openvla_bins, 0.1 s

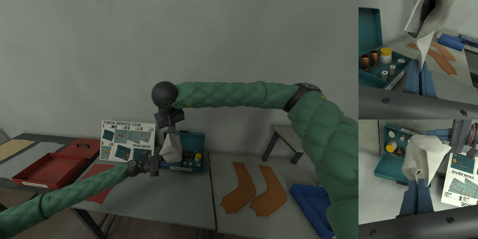R -34 47 551, 5 59 80, -92 35 -20, 3. L -48 257 697, 97 -3 23, 22 48 -85, 2. Camera 719, 0 -87 -49

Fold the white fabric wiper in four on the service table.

128 128 128 128 128 128 12 128 128 128 128 128 128 1
